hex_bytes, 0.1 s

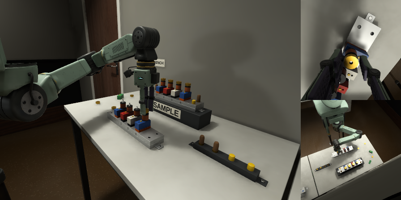R -15 207 527, 0 100 0, -39 0 -92, 33. Base. Camera 1175, 0 32 95, 100 -1 0

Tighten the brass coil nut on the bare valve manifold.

8018007FB8018016AFAD4800800800
